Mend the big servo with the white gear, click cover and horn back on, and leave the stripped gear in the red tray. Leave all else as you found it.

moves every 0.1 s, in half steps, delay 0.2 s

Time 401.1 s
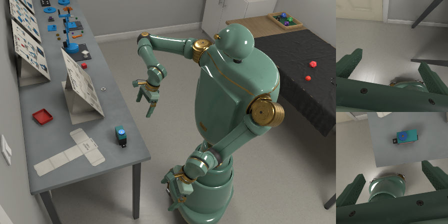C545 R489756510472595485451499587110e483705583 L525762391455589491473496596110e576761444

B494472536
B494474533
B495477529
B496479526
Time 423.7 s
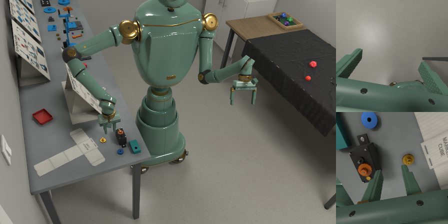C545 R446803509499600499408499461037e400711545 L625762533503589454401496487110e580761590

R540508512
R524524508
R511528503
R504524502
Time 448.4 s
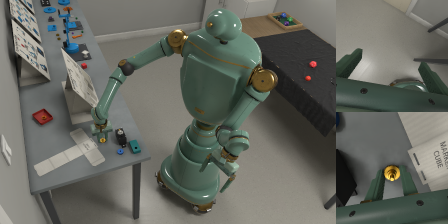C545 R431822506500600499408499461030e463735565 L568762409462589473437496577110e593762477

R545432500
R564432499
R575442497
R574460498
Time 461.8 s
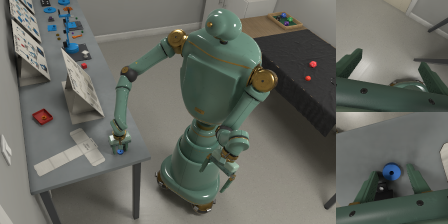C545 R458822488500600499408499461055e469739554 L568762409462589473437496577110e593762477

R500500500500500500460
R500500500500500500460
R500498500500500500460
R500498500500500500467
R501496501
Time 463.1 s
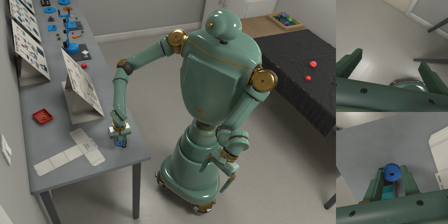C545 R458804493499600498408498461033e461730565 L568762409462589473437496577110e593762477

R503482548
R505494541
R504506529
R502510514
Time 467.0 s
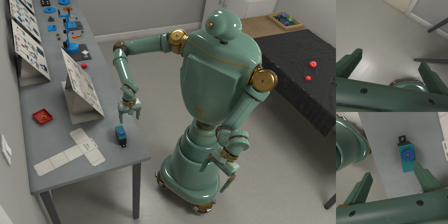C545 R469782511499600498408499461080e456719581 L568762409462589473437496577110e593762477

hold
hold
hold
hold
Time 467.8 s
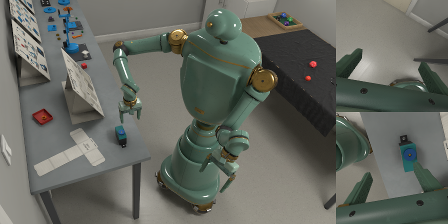C545 R469782511500600499408499461080e456719580 L568762409462589473437496577110e593762477

done
